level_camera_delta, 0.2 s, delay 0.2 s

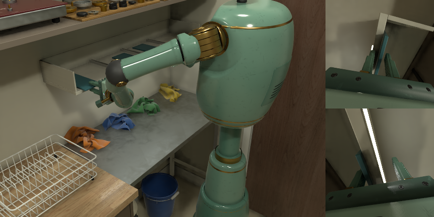R -22 653 1892, -79 5 61, 4 100 -3, 60. L -338 635 1394, -79 0 61, 0 -100 0, 25. Base. Camera 1919, 0 48 88, 100 1 0

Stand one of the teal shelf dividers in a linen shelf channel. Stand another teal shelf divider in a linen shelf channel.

R500503500500500500500 L500500500500500500480 B500500500
